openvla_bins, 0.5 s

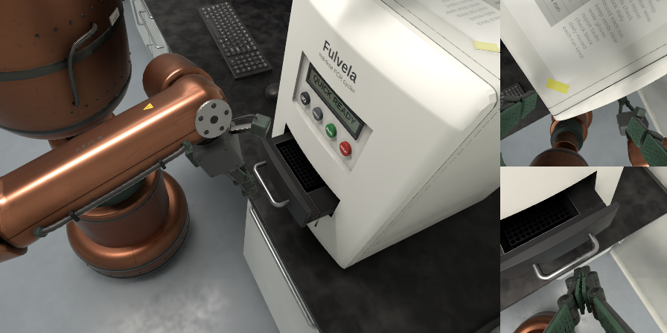R 4 47 630, 38 57 73, 15 74 -66, 0. L 120 -296 439, -5 58 81, -34 76 -56, 138. Camera 1497, 5 -58 -81

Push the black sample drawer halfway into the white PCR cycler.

70 126 77 129 128 128 114 128 128 128 128 128 128 255
